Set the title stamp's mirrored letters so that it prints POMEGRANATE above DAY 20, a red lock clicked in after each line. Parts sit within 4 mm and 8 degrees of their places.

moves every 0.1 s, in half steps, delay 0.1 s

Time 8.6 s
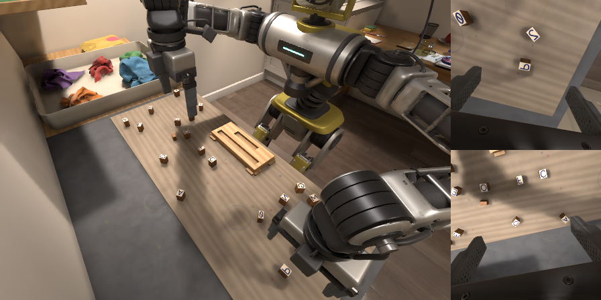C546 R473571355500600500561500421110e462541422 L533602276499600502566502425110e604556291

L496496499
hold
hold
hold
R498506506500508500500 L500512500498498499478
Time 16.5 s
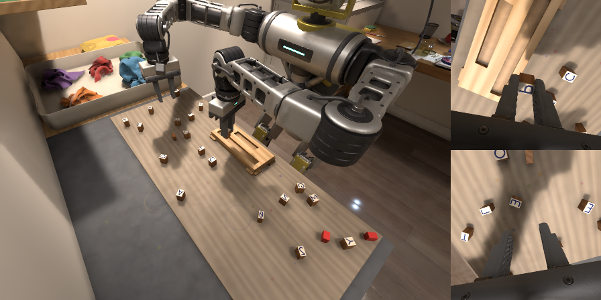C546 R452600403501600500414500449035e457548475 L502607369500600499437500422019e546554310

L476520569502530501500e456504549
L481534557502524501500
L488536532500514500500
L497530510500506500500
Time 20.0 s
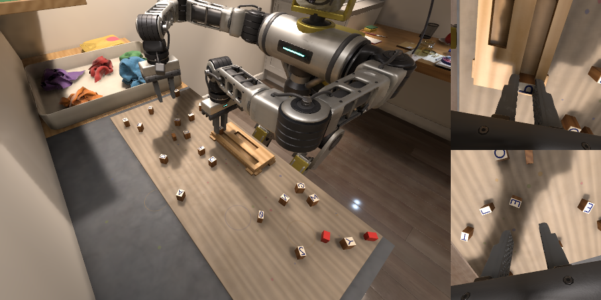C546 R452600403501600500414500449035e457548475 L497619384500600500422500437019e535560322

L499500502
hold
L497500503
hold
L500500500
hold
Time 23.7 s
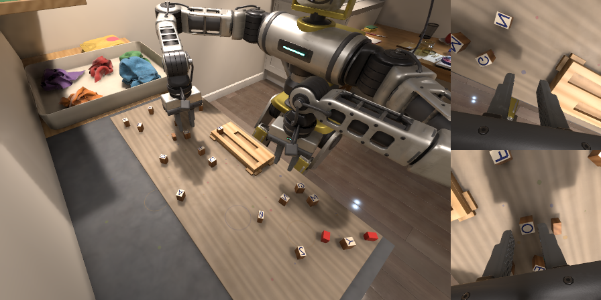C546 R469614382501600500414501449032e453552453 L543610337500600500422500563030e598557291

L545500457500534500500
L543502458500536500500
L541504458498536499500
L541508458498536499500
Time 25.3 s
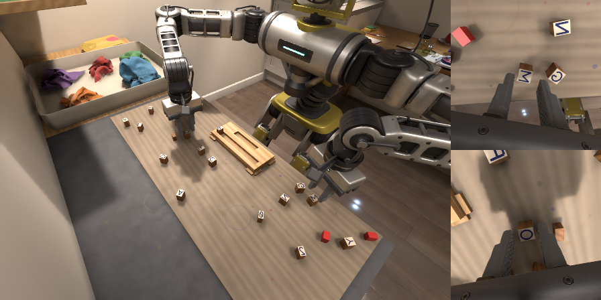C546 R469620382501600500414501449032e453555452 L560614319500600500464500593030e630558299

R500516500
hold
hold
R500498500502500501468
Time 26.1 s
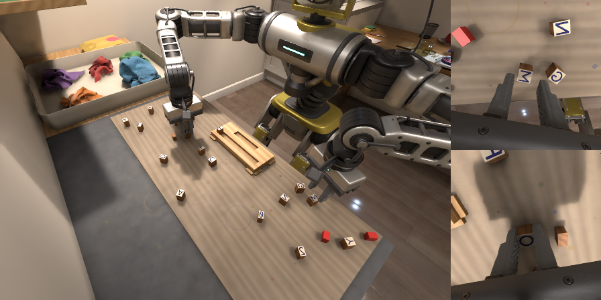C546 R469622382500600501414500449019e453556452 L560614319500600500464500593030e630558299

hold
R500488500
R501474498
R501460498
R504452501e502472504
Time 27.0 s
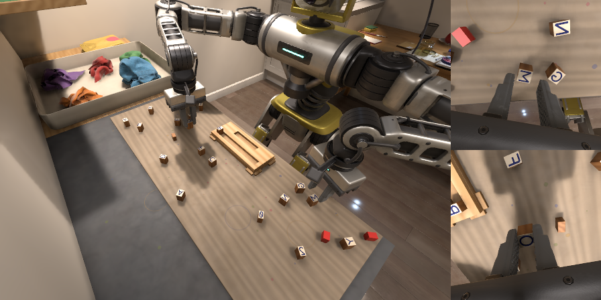C546 R473609382500600500415500448019e454549451 L560614319499600500464500593030e630559299

R593496492500488500500
R592504494500488500500
R579518496501490498500
R559530498500494497500
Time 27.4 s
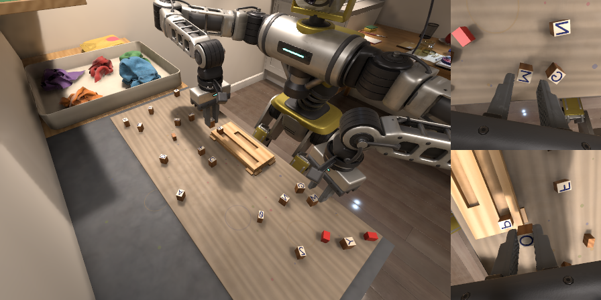C546 R493608380499600500420499441019e455548441 L560614319500600500464500593030e630559299

R531534497498496499500
R511528499
R503516500
hold
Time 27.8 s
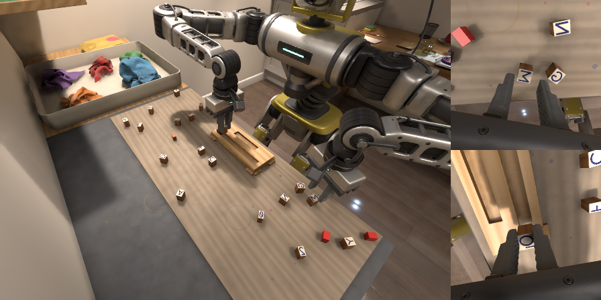C546 R501614380500600500422500438019e456551435 L560614319500600500464500593030e630559299

hold
R497500500
hold
R497502500
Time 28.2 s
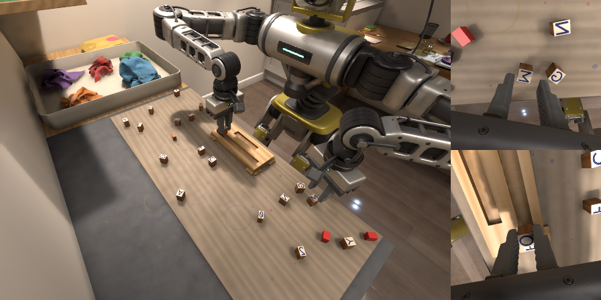C546 R501615380500600500422500438019e456551435 L560614319500600500464500593030e630559299

R497506503
R497506503
R500506500
R500506500
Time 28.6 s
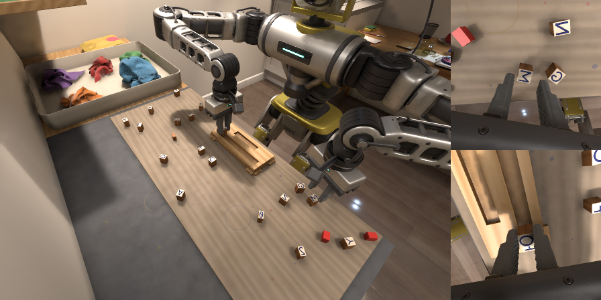C546 R501616380500600500422500438019e456552436 L560614319500600500464500593030e630559299

R500506500
R500508500
R500508500
R500508500
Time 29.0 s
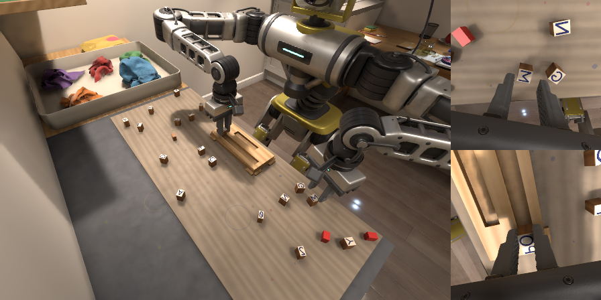C546 R501618380500600500422500438019e456553435 L560614319500600500464500593030e630559299

R500506500
hold
R499502502
hold
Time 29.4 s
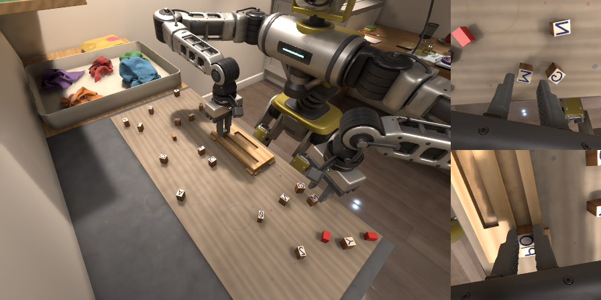C546 R501618380500600500422500438019e455553435 L560614319500600500464500593030e630559299

R499500502
R499498502
hold
R499500502
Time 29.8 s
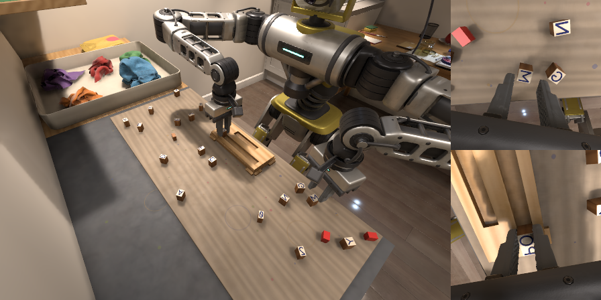C546 R500618380500600500422500438019e455553436 L560614319500600500464500593030e630559299

hold
R499500502
hold
R497500503
hold
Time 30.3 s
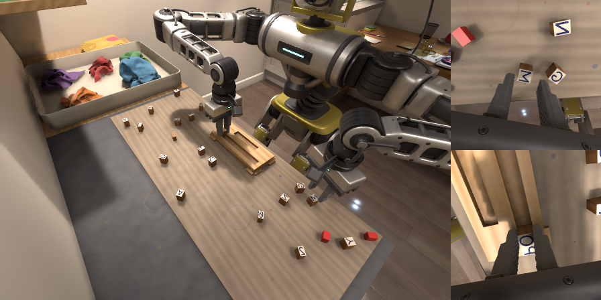C546 R500618380500600500422500438019e455553436 L560614319500600500464500593030e630559299

R500500500500500500500
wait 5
R499502502502500501514
R499500502502500501508
R499488502
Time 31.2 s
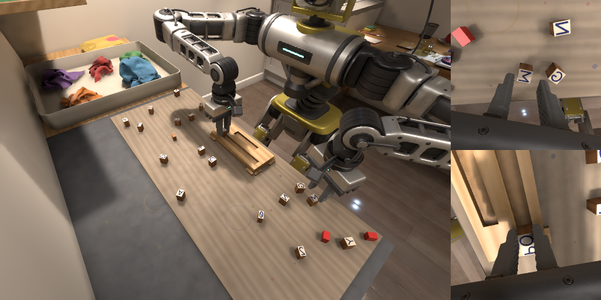C546 R500619381500600500422500438020e455553436 L560614319500600500464500593030e630559299

R500474500
R495466503500490500500
R488466505500480500500
R482476509501472498500
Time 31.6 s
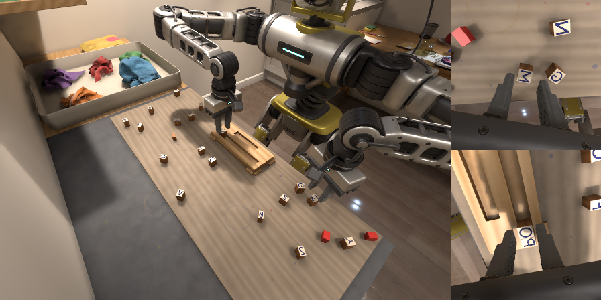C546 R500614381500600500424500435027e455551437 L560614319500600500464500593030e630559299

R479488509503466500500
R478494510500464500500
R478496510500466500500
R478498510500466500500
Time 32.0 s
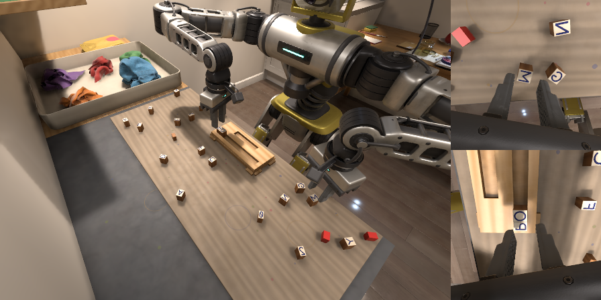C546 R495610383500600500441500419027e454550442 L560614319500600500464499593030e630559299

R478498510500466500500
R478498510500466500500
R478500510500464500504
R478500510500464500500
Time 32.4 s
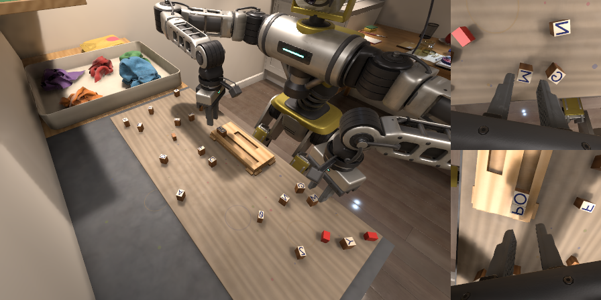C546 R491610385500600500464500407027e454551447 L560614319500600500464500593030e630559299

R478500510500466500500
R478500510500466500500
R479500509500464500500e500496518
R478500508500464500500
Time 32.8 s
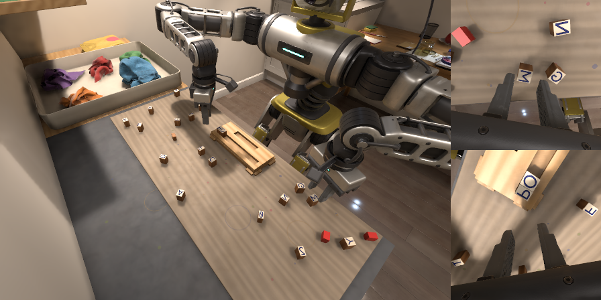C546 R486610388500600500491500400031e453552452 L560614319500600500464500593030e630559299

R477500509500466500500
R478500510500466500500
R478500510500466500500
R478500510500466500500
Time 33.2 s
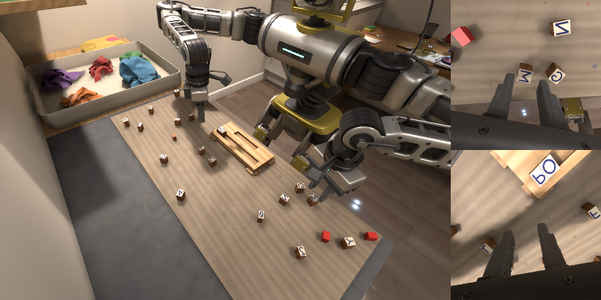C546 R481610390500600500518500402031e454552456 L560614319500600500464500593030e630559299

R480500512500464500500
R480500512502464501500
R478500510502466501500
R478500510500466500500
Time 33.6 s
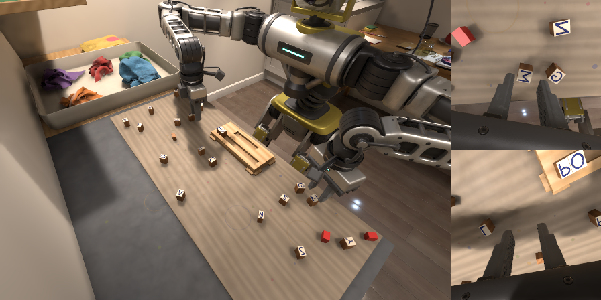C546 R476610392500600500544500410031e454553461 L560614319500600500464500593030e630559299

R478500510500464500500
R478500510500464500500
R479500509500466500500
R481500510500466500500e503496515
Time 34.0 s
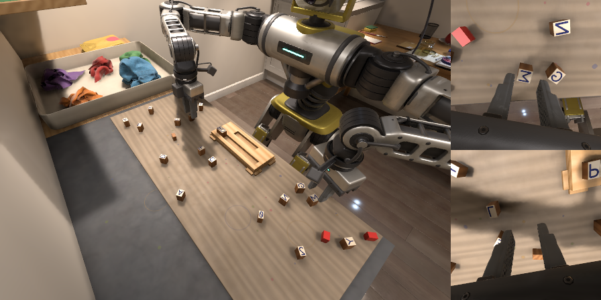C546 R471610395500600500566500425031e454553464 L560614319500600500464500593030e630559299

R478500510500466500500
R478500510500464500500
R478502510500464500500
R478502510500466500500
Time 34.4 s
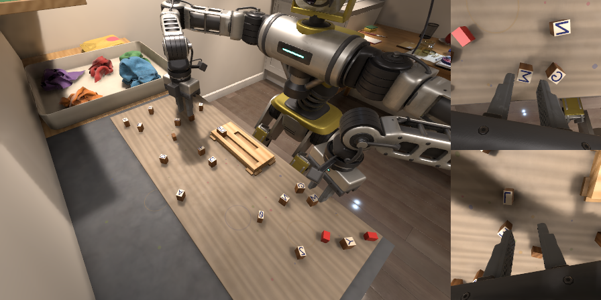C546 R467610397500600500584500445031e455553468 L560614319500600500464500593030e630559299

R478502510500466500500
R478504510500464500500
R478504510500464500500
R478506510500466500500
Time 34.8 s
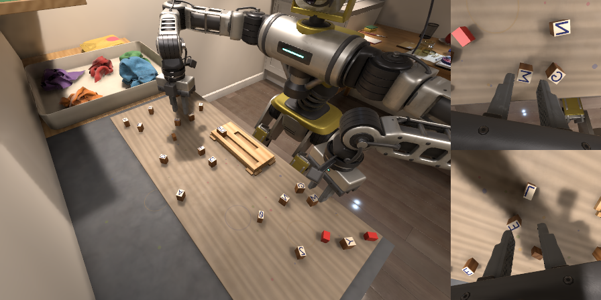C546 R462610399500600500595500469031e456554471 L560614319500600500464500593030e630559299

R478510510500468500500
R484516507500476500500
R492520504502488501500
R499514502502496501500
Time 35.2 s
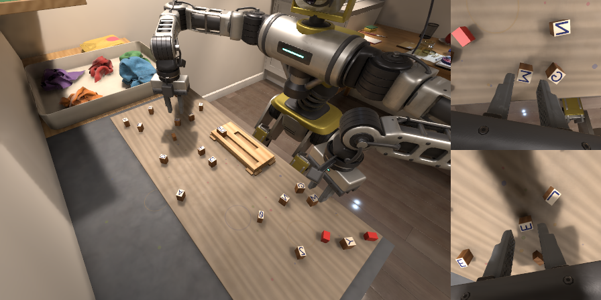C546 R458612401500600500600500492031e456556473 L560614319500600500464500593030e630559299

hold
hold
L498512499
L498526496
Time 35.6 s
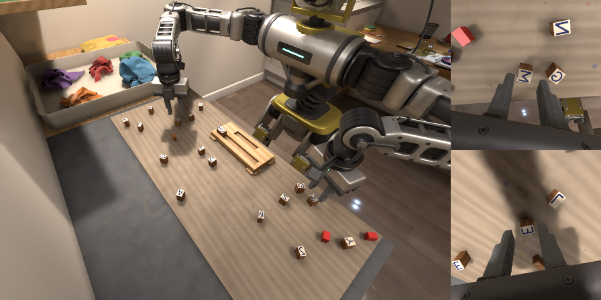C546 R457614401500600501600500494031e456556473 L560614319500600500464500593030e630559299

L500532497
L500528500
L500522500
L500514500
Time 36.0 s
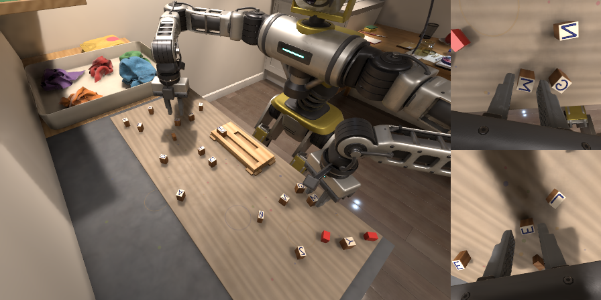C546 R457614401500600501600500494031e456556473 L560620318500600500464500593030e630560299

L500506500
hold
hold
L500500500500500500470
hold
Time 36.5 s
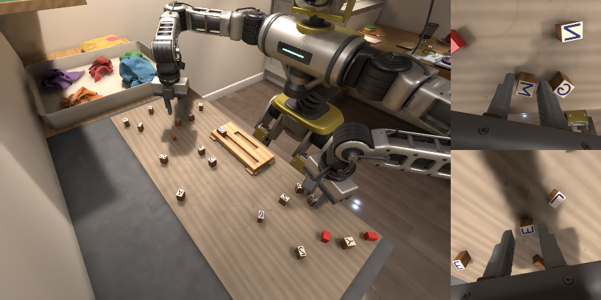C546 R457614401500600501600500494031e456556473 L560622318500600500464500593030e629561299

hold
hold
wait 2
L500488500
L499472502
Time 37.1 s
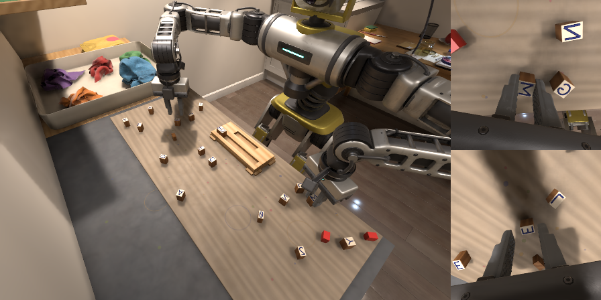C546 R457614401500600501600500494031e456556473 L560622318500600500464500593019e629561299

L499456502500498500500
L495448503500496500500
L484450515500486500500
L472460526501474498500
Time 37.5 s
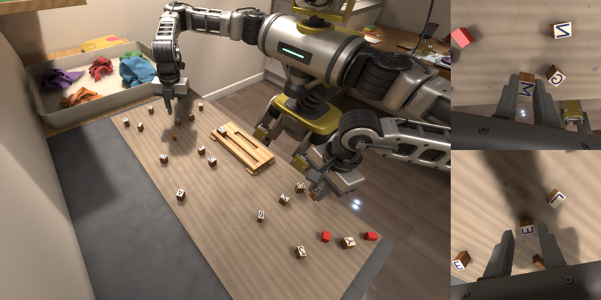C546 R457614401500600501600500494031e456556473 L559614319499600500462500593019e629559299

L466474534500468497500
L463488537500466500500
L462496539500464500500e433494480
L462498539500464500500
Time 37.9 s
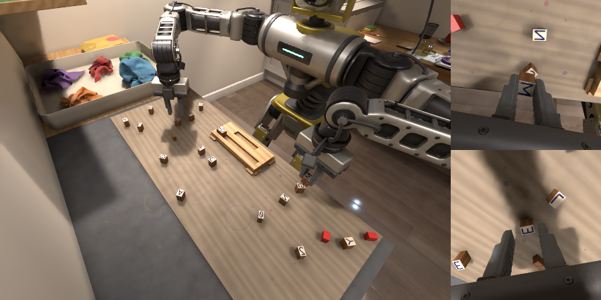C546 R457614401500600501600500494031e456556473 L553607326500600500443500582019e617559294

L462500539500464500500
L462500539502464501500
L462500539502464501500
L462500539500464500500
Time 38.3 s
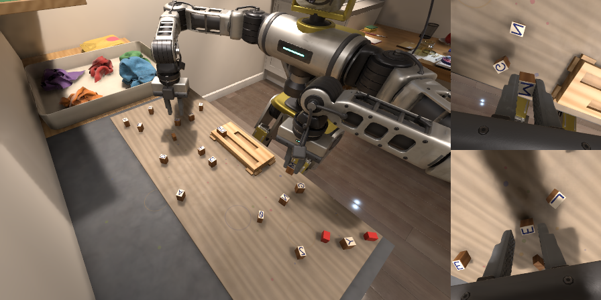C546 R457614401500600501600500494031e456556473 L544607334500600500423500563019e602558291

L462500536500464500500e431492502
L462500536500464500500
L462500539500464500500
L462500539500464500500
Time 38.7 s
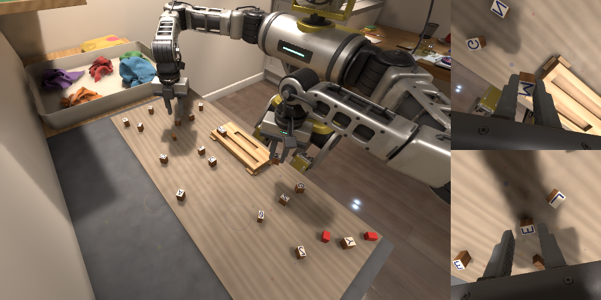C546 R457614401500600501600500494031e456555473 L536607343500600500408500540019e586557291

L463498537502466501500
L463498537502466501500
L462500539500464500500
L462500539500464500500
